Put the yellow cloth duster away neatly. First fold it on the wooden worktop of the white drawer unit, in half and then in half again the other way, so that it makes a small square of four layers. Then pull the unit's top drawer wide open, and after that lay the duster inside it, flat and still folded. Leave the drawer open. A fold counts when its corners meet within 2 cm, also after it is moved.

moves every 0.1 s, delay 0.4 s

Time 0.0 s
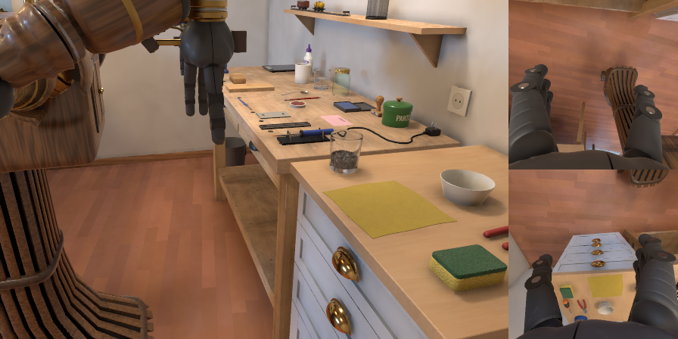C524 R483546403500600500475500597126t500425645i523574647m500574647r477574647e420526360 L445569615500600500525500403126t500576645i523426647m500426647r477426647e370469620

hold
R500497500e500498500 L500497500
R500492500e500492500 L500492500e500492500
R500485500e500485500 L499485500e500486500
R499478500e495470500 L499479500e499480500
R499473500e488452501 L499474500e498477498
R500474500e490457502 L500474500e499478498
R500478501e498475501 L500478500e500479499
R501480501e500480500 L500480500e500480500
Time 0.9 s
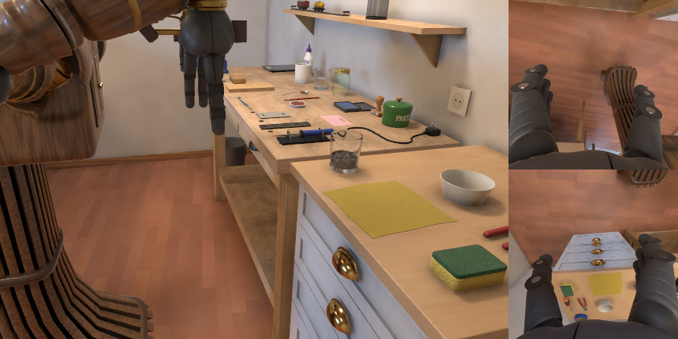C524 R484541403500600500475500597126t500425645i523574647m500574647r477574647e420522360 L445564615500600500525500403126t500576645i523426647m500426647r477426647e370466620

R501481500e501482500 L501481500e500480501
R500480500e501483500 L500480500e500480500
R499479500e501481500 L499479500e500480500
R499479500e501481500 L499480500e500480500
R500482500e505491499 L500482500e501481501
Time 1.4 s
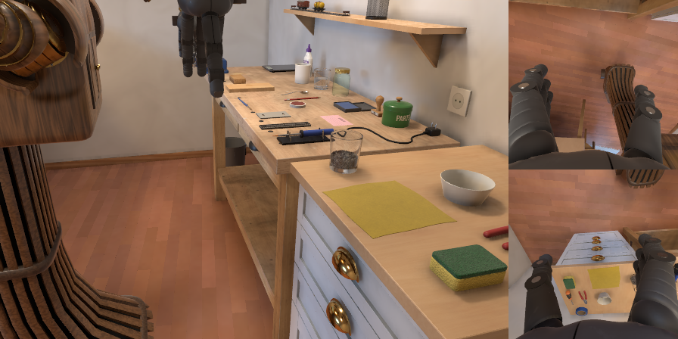C524 R484528403500600500475500597126t500425645i523574647m500574647r477574647e416502360 L445551615500600500525500403126t500576645i523426647m500426647r477426647e370454619

R500488500e514511499 L500488500e502484502
Re510513499 L500495500
Re503503500
hold
hold
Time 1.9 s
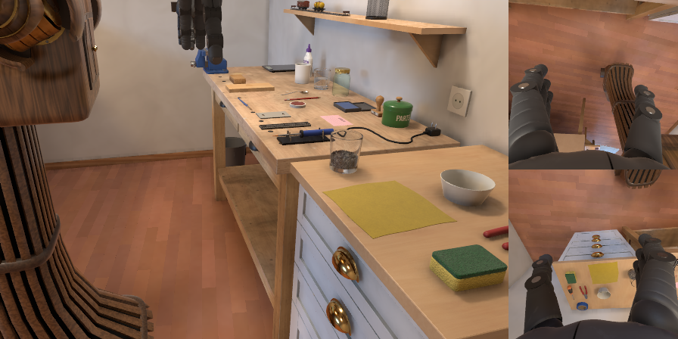C524 R483517403500600500475500597126t500425645i523574647m500574647r477574647e417494360 L445541615500600500525500403126t500576645i523426647m500426647r477426647e370442619

L499499500
hold
R502500499
R504500499501499499500
R505499499501498498500
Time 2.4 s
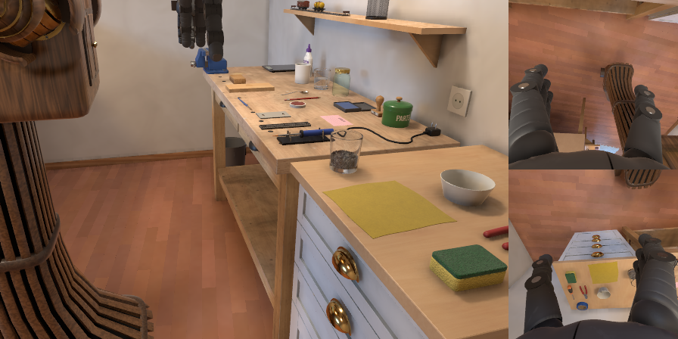C524 R483517403500600500475500597126t500425645i523574647m500574647r477574647e420497360 L445541615500600500525500403126t500576645i523426647m500426647r477426647e370441620

R508499498502496497500e504507500
R511500496502495496500e508512501
R516501495503494495500e508513501
R519501493503493495500e508512501
R521501493503492494500e509514502
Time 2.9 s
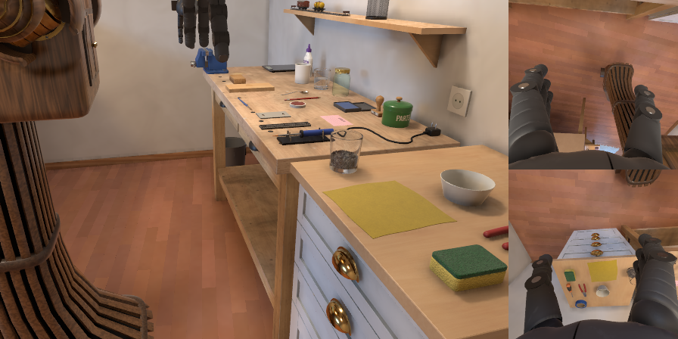C524 R485517402502600501473499596126t500425645i523574647m500574647r477574647e420497360 L445541615500600500525500403126t500576645i523426647m500426647r477426647e370441620

R523501493503492493500e510517503
R525502492503491492500e512518504
R527503491503490492500
R529505491502489491500
R531506491501488491500
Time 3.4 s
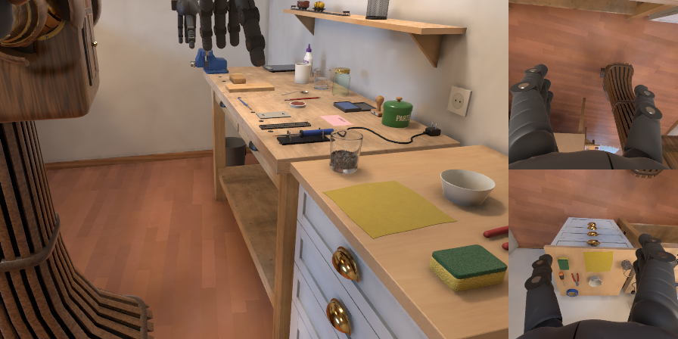C524 R496517399511599508460497592126t500425645i523574647m500574647r477574647e424504361 L445540615500600500525500403126t500576645i523426647m500426647r477426647e370440620

R532507490501488491500
R533510491501488490500
R534512492499487490500
R534513493498487491500
R535516495498487492500
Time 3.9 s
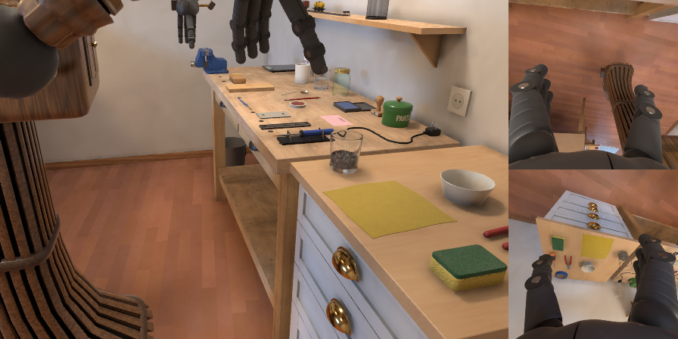C524 R512520395524596517441500581126t500425645i523574647m500574647r477574647e433516364 L445540615500600500525500403126t500576645i523426647m500426647r477426647e370440620

R535518497497486492500
R534520500496485492500
R533522503495485492500
R532523506494485493500
R531524510494484494500
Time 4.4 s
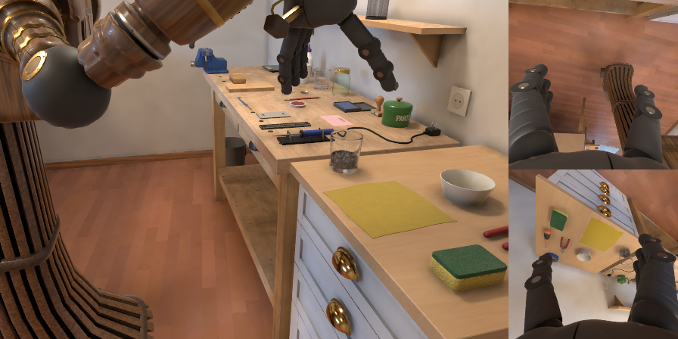C524 R531528391534591523424512563126t500425645i523574647m500574647r477574647e444527373 L445540615500600500525500403126t500576645i523426647m500426647r477426647e370440620

R529526513493483495500
R528526516493483496500
R526525519492483496500
R524525522492482497500
R521524525492482497500
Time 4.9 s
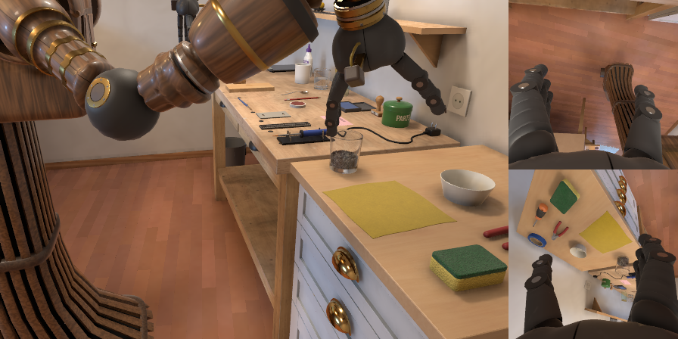C524 R550541394537589526410527535126t500425645i523574647m500574647r477574647e456536386 L445540615500600500525500403126t500576645i523426647m500426647r477426647e370440620

R519522527492482497500
R517521527492482498500
R515519528492483499500
R513517528493483499500
R511515527493483499500
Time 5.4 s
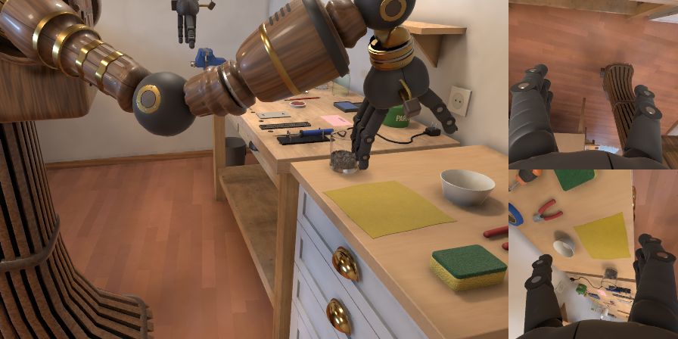C524 R563556406534591526406535498126t500425645i523574647m500574647r477574647e467540402 L445540615500600500525500403126t500576645i523426647m500426647r477426647e370440620

R508514526493485499500
R507512525494486499500
R506510522495487499500
R504508520496488500500
R503506517496490500500
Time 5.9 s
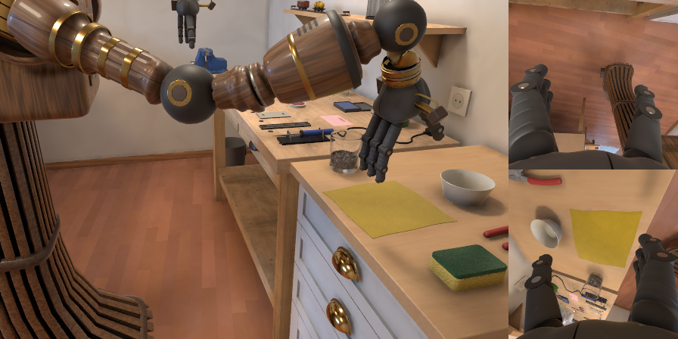C524 R570566422527594523414534463126t500425645i523574647m500574647r477574647e474540417 L445540615500600500525500403126t500576645i523426647m500426647r477426647e370440620

R502505514497492500500
R502503511497494500500
R501502507498496499500
R500501503
R500500501500499500500
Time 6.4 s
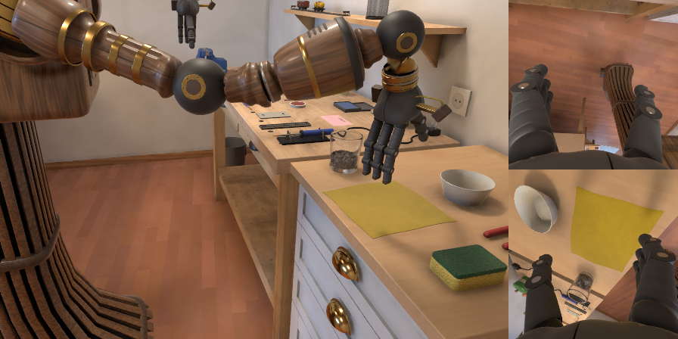C524 R573571433523595520425530441126t500425645i523574647m500574647r477574647e477539427 L445540615500600500525500403126t500576645i523426647m500426647r477426647e370440620

hold
hold
R499500500t500501500i500499500m500499500r500499500
R499502501500501500500t500509500i500491500m500491500r500491500
R499505501t500512500i500488500m500488500r500488500
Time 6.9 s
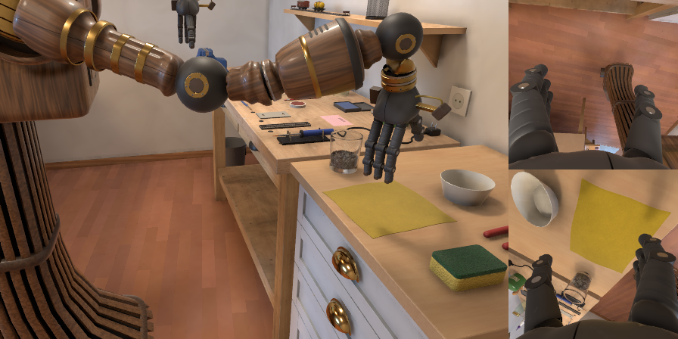C524 R574572436522596519429529436126t500425645i523574647m500574647r477574647e478538430 L445540615500600500525500403126t500576645i523426647m500426647r477426647e370440620

R499509503500502500500t500511500i500489500m500489500r500489500
R499513504501503500500t500509499i500490499m500490499r500490499
R499515505501503499500t500507499i500489499m500489499r500489499
R499516505500503499500t500506500i500489500m500489500r500489500
R498516505500503500500t500506500i500488500m500488500r500488500
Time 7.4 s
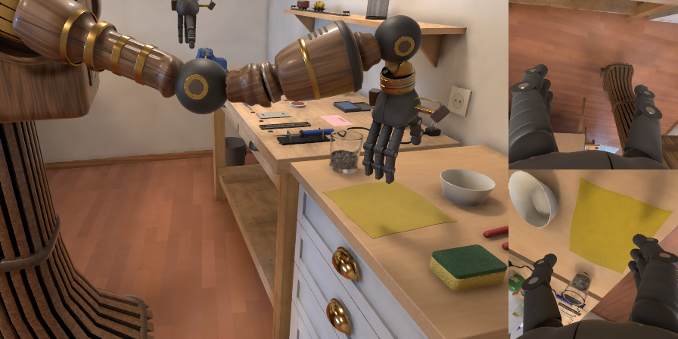C524 R573574436522596519428529437112t500434646i523564647m500564647r477564647e478539430 L445540615500600500525500403126t500576645i523426647m500426647r477426647e370440620

R498516505500503500500t500507500i500489500m500489500r500489500
R499515504500503499500t500508500i500495500m500495500r500495500
R499515504500503499500t500509500i500496500m500496500r500496500
R499514503t500510499
R499514502501501500500t500501500i500497500m500497500r500497500
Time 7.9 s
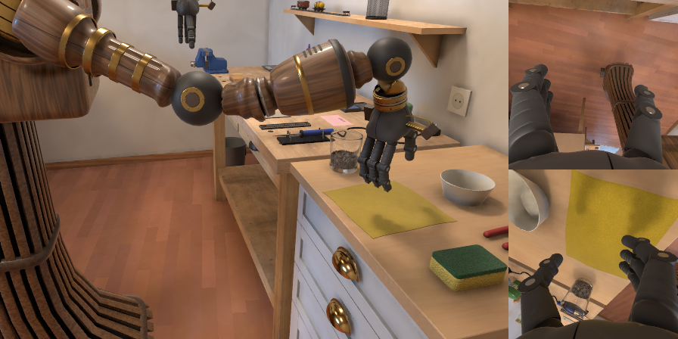C524 R573582439524595518424530442087t500443645i523548647m500548647r477548647e475545431 L445540615500600500525500403126t500576645i523426647m500426647r477426647e370440620

R499513501501501500500t500508500i500493500m500493500r500493500
R499511500t500504500i500499500m500499500r500499500
R500508500t500506500i500498500m500498500r500498500
R500505500t500502500i500503500m500503500r500503500
hold
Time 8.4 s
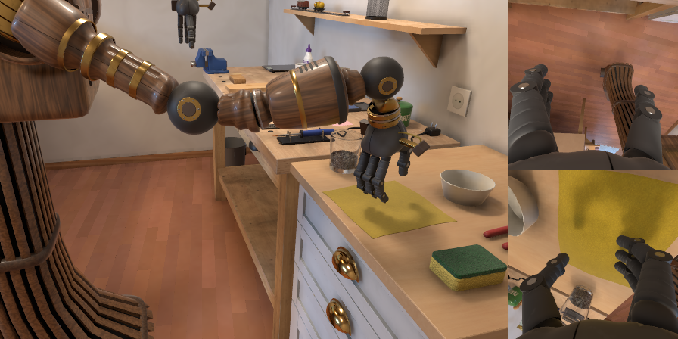C524 R572591440525595518422531445073t500452645i523542647m500542647r477542647e473549432 L445540615500600500525500403126t500576645i523426647m500426647r477426647e370440620

hold
hold
hold
hold
hold
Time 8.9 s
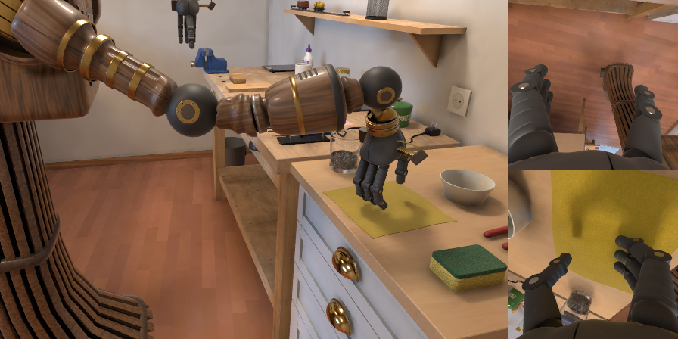C524 R572594441525595518422531446067t500456645i523542647m500542647r477542647e473551432 L445540615500600500525500403126t500576645i523426647m500426647r477426647e370440620

R500502500
R500504500
R500504500
R500504500
R499504500
R499505500
R500499500
hold
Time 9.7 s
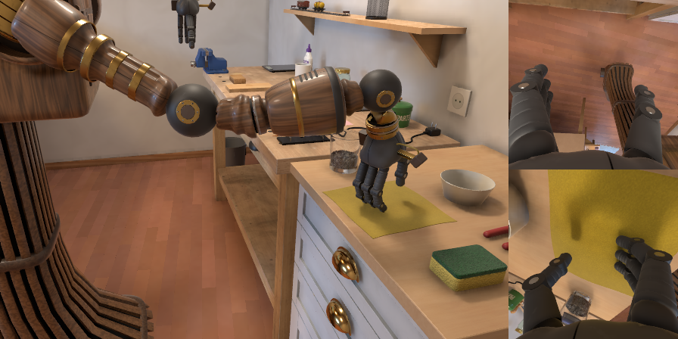C524 R572596440525595518422531446068t500456645i523542647m500542647r477542647e473551432 L445540615500600500525500403126t500576645i523426647m500426647r477426647e370440620

R501500500
hold
hold
hold
R499500499
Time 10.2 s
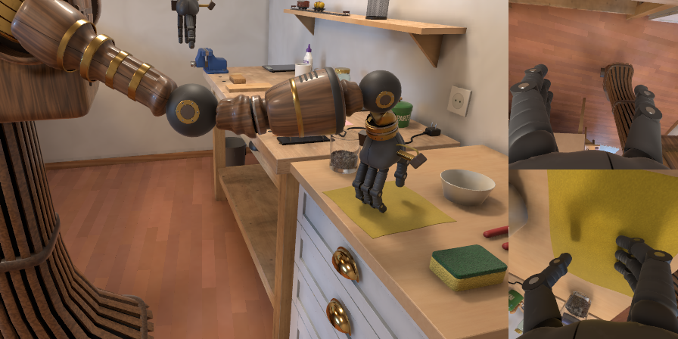C524 R572596441525595518422531445068t500456645i523542647m500542647r477542647e473551432 L445541615500600500525500403126t500576645i523426647m500426647r477426647e370440620

R497500498
R493501497500501500500
R488501496500502500500
R484501494500502500500
R482501492500503500500
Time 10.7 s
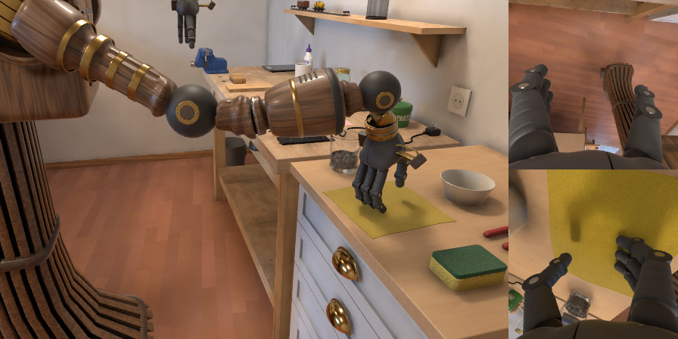C524 R572596440525595518422531446068t500456645i523542647m500542647r477542647e472551432 L445540615500600500525500403126t500576645i523426647m500426647r477426647e370440620

R482502492500503500500
R483502493500502500500
R485502494500502501500r500502500
R489502496i500502500m500502500
R493502497500501500500
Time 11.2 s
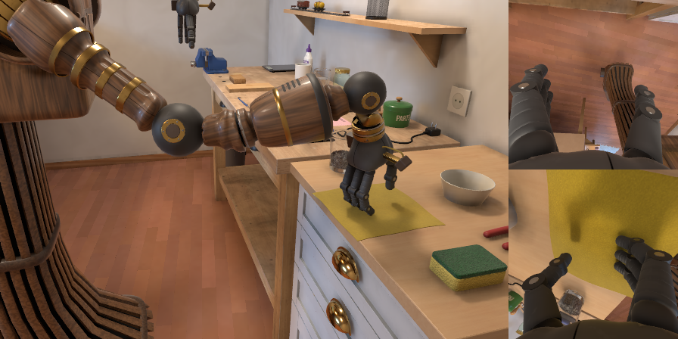C524 R565596437527595517420531449067t500456645i523541646m500541646r477541646e466559427 L445540615500600500525500403126t500576645i523426647m500426647r477426647e370440620

R496501498r500503500
Rm500503501
Rr500503501
hold
Rm500503500
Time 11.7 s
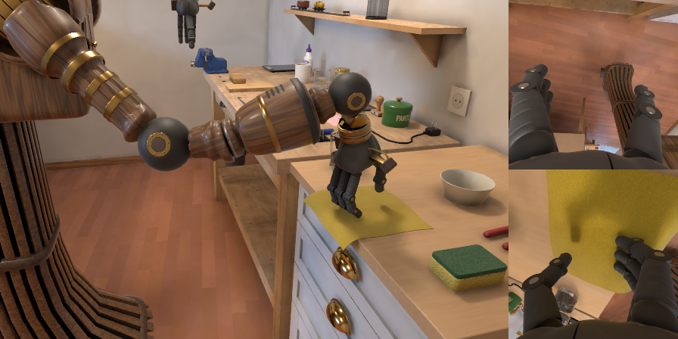C524 R559596435527595515419531451067t500456645i523541646m500541646r477541646e461564422 L445540615500600500525500403126t500576645i523426647m500426647r477426647e370440620

Rr500503500
Ri500499500
Rm500503500
R501502500
hold
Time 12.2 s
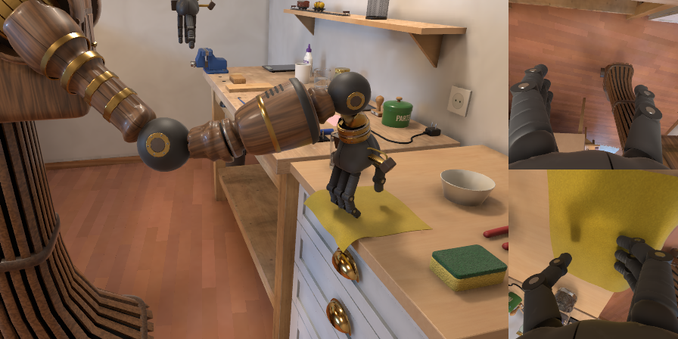C524 R559596435527595516419531451067t500456645i523542646m500542647r477541647e461564422 L445540615500600500525500403126t500576645i523426647m500426647r477426647e370440620

R502501500
hold
hold
R501497499501500501500
R500493499503499501500m500501500
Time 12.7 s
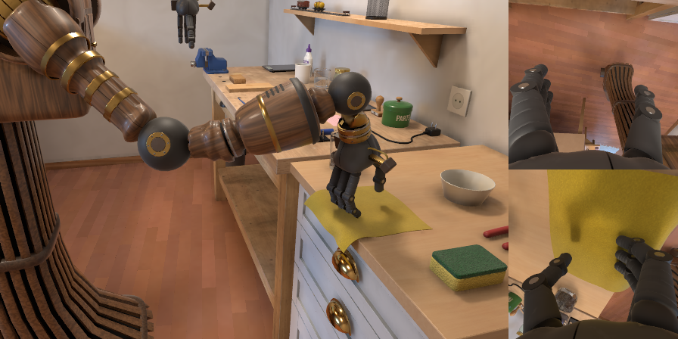C524 R559596435526595516418531451068t500456645i523542646m500542647r477542647e461564422 L445540615500600500525500403126t500576645i523426647m500426647r477426647e370440620

R494488498505499498500m500499500r500499500
R485485497506500495500m500498500
R474485495508500491500r500498500
R465488493510500488500
R464493494511500487500
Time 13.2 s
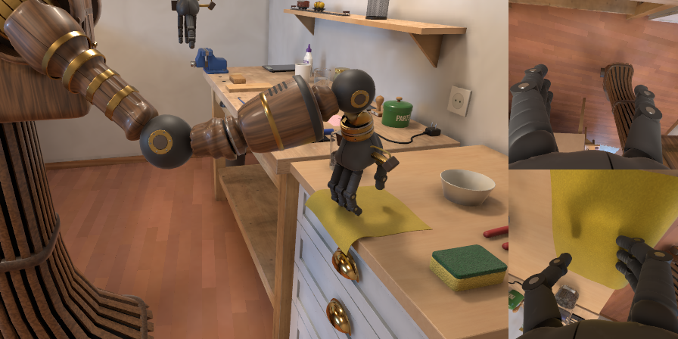C524 R559594435526595519419532451070t500456645i523542646m500544647r477544647e462563422 L445541615500600500525500403126t500576645i523426647m500426647r477426647e370440620

R469498495510501487500
R472501496510501487500
R475505497510500487500
R478510497509500486500
R481514496509501485500
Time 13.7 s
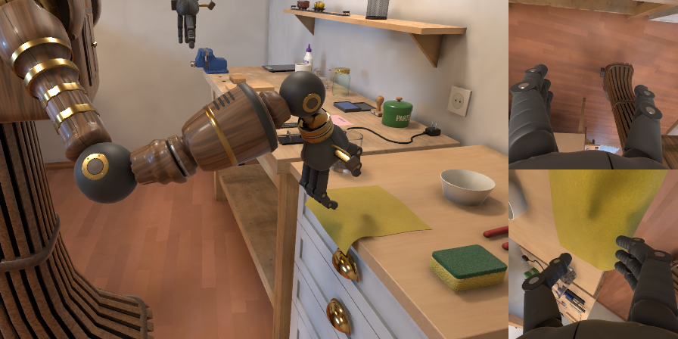C524 R543588432544584533427554459068t500456645i523542646m500542647r477542647e442567398 L445540615500600500525500403126t500576645i523426647m500426647r477426647e370440620

R483515496510501485500
R488515497509501486500
R492515498507501488500
R494516499506500489500
R494517499506500489500
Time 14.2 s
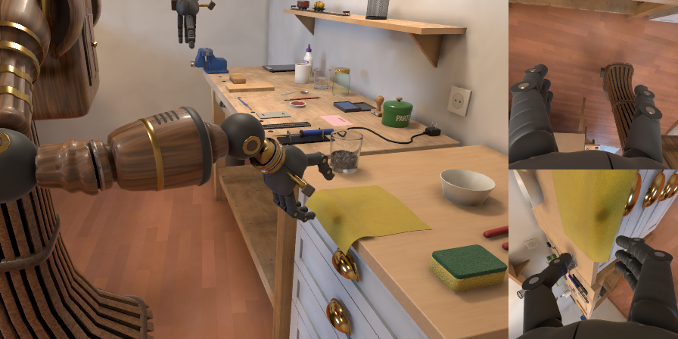C524 R531593431564563544444578472068t500456645i523542646m500542647r477542647e417553371 L445540615500600500525500403126t500576645i523426647m500426647r477426647e370440620

R497516498505502489500
R502514499503503491500
R504513502503503493500
R505512503503502493500
R510511502502503494500
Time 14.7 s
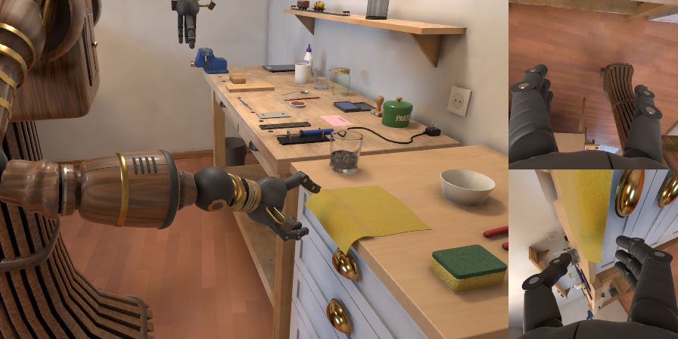C524 R527601430576540550462591484068t500456645i523542646m500542647r477542647e406554369 L445540615500600500525500403126t500576645i523426647m500426647r477426647e370440620

R517508504501505495500
R522504506501507497500
R524500507500507499500
R521499506500506500500
R515499504500504500500
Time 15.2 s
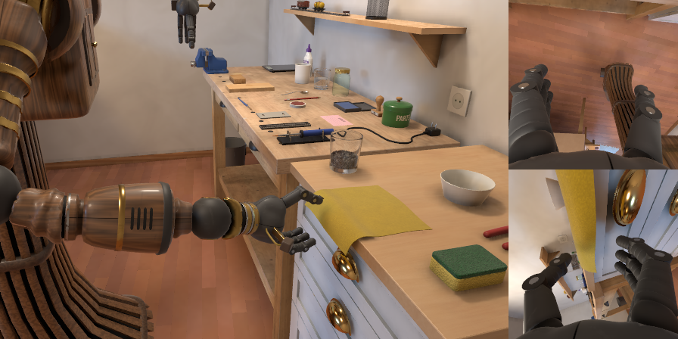C524 R532608431584527547474596491068t500456645i523542646m500542647r477542647e402569380 L445540615500600500525500403126t500576645i523426647m500426647r477426647e370440620

R509500502500503500500
hold
hold
hold
hold
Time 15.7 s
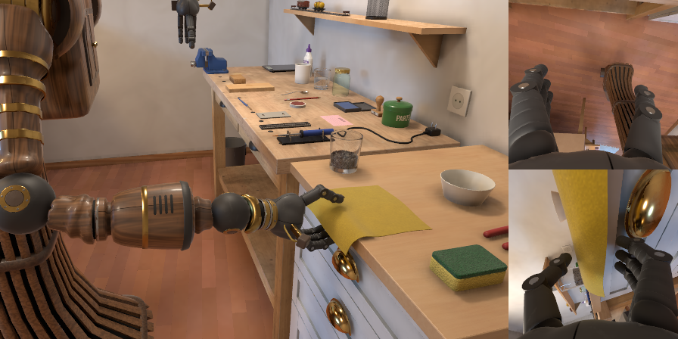C524 R542608434589525538475597494068t500456645i523542646m500542647r477542647e408579393 L445541615500600500525500403126t500576645i523426647m500426647r477426647e370440620

R499499499t500506500i500493500m500493500r500493500
R498498499t500512500i500488500m500488500r500488500
R496496499i500488500m500488500r500488500
R494495499t500512500i500488500m500488500r500488500
R493495498t500512500i500488500m500488500r500488500
R493494498t500504499i500498500m500498500r500498500
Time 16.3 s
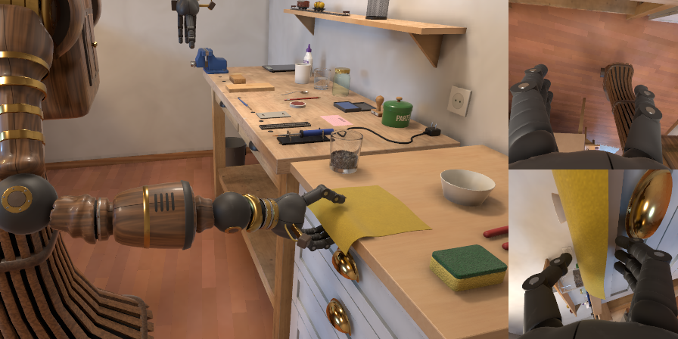C524 R543608433589525538475597494063t500458645i523539647m500540647r477540647e408580393 L445540615500600500525500403126t500576645i523426647m500426647r477426647e370440620

R493493499t500512497i500494499m500494499r500494499
R494494499t500503500i500499500m500499500r500499500
R495495499t500509498i500495499m500494499r500494499
R497496499t500501501i500498500m500497500r500497500
R498496500t500505499i500497499m500497499r500497499
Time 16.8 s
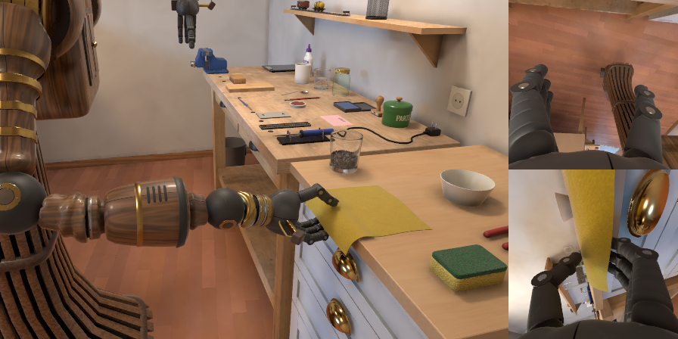C524 R539606433589525537475597494035t500473645i523525647m500525647r477525647e406577390 L445540615500600500525500403126t500576645i523426647m500426647r477426647e370440620

R499497500t500498501i500501500m500501500r500501500
Ri500500501m500500501r500500501
Rm500501501
hold
hold
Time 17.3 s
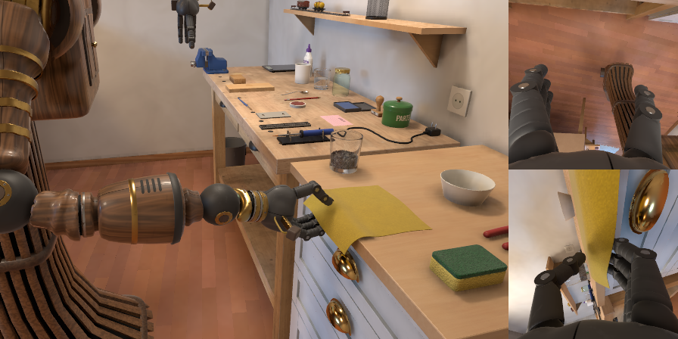C524 R537603432589525538475597494023t500480644i523521646m500520646r477520646e404575386 L445540615500600500525500403126t500576645i523426647m500426647r477426647e370440620

Rt500508501i500492500m500492500r500492500
Rt500519494i500487496m500487496r500487496
Rt500520494i500487496m500487496r500487496
Rt500520492i500487495m500487495r500487495
Rt500516493i500489495m500488494r500488495
Ri500489495r500490495
Ri500492496
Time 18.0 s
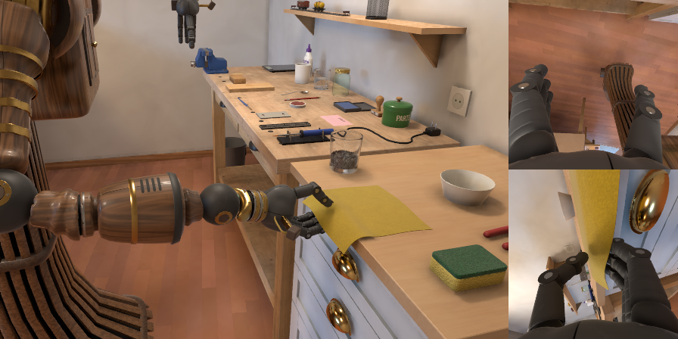C524 R537603432589525538475597494008t500487643i523513645m500513645r477513646e404574386 L445540615500600500525500403126t500576645i523426647m500426647r477426647e370440620

hold
hold
Rr500499500
hold
hold
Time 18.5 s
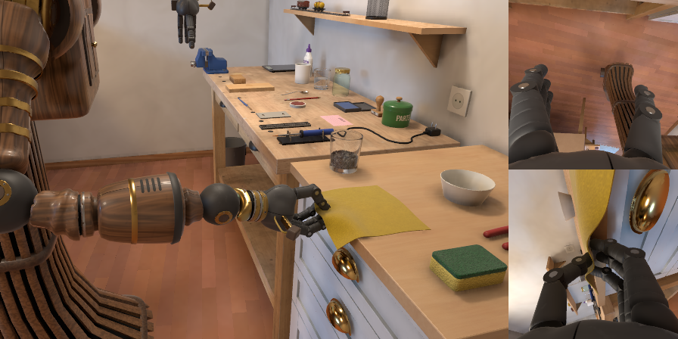C524 R537603432589525538475597494000t500494642i523504642m500512644r477499639e404574386 L445540615500600500525500403126t500576645i523426647m500426647r477426647e370440620

R501496501499499505500
R502492501497499510500
R504486501496500516500
R506482501495501522500m500488494
R507482501493501525500
R508484501493500525500
R508486502494500525500
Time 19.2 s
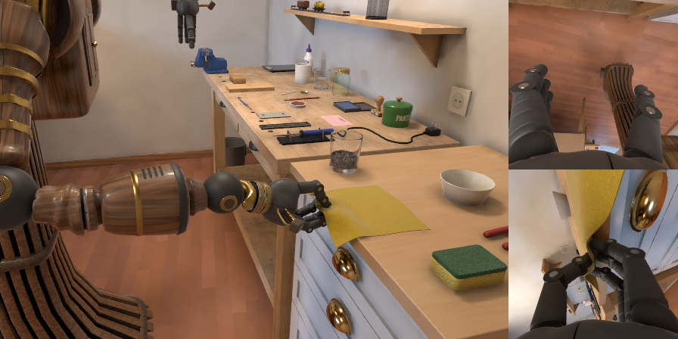C524 R538601433586536537465593491000t500494642i523504642m500512644r477498639e406572384 L445540615500600500525500403126t500576645i523426647m500426647r477426647e370440620

R508488502494500525500
R509489502494500525500
R511489503494500526500
R512489504494500525500
R513490505494500524500
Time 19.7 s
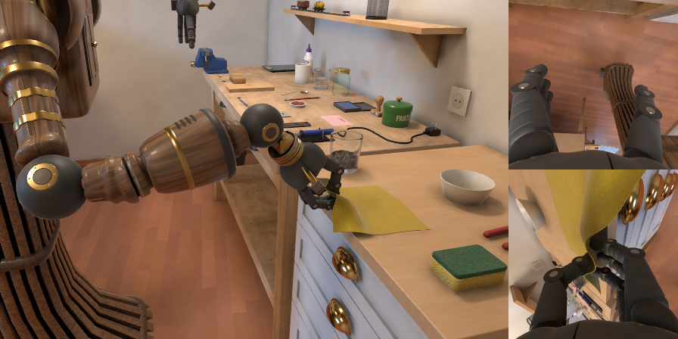C524 R542593433560574530428567482001t500494641i523504642m500513644r477498639e425569387 L445540615500600500525500403126t500576645i523426647m500426647r477426647e370440620

R515492505494500523500
R515493505494500520500
R515495505495500516500
R515497505496500514500
R514498505496500512500
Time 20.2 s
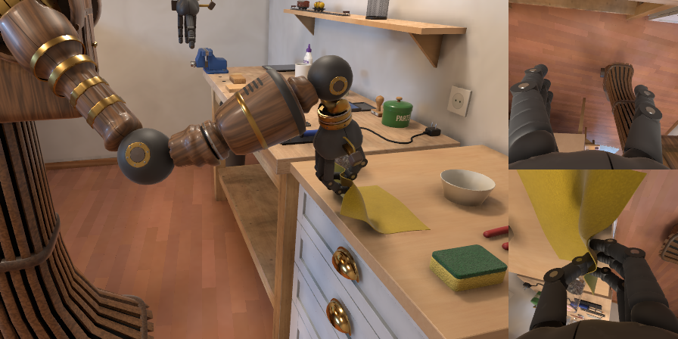C524 R548588435520596521406525477001t500495641i523504642m500513644r477498639e454566412 L445540615500600500525500403126t500576645i523426647m500426647r477426647e370440620

R512500504497500509500
R508501503498500505500
R503500501499500502500
hold
hold
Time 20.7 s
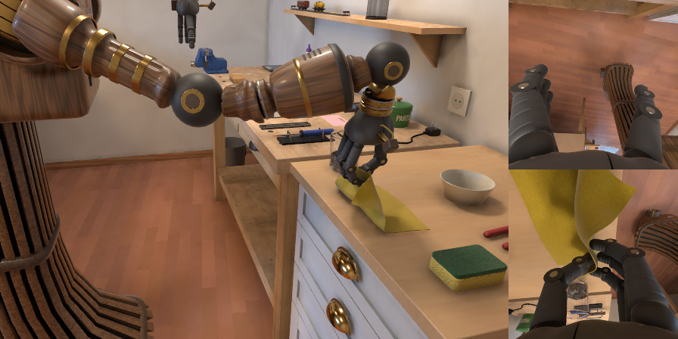C524 R556586438491599514403495476001t500495641i523504642m500513644r477498639e475546432 L445540615500600500525500403126t500576645i523426647m500426647r477426647e370440620

hold
hold
hold
hold
hold
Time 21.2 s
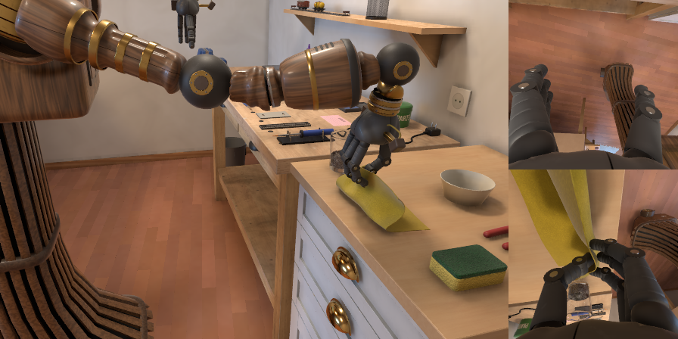C524 R557586438488598513403492476001t500495641i523504642m500513644r477498639e479538435 L445540615500600500525500403126t500576645i523426647m500426647r477426647e370440620

hold
hold
hold
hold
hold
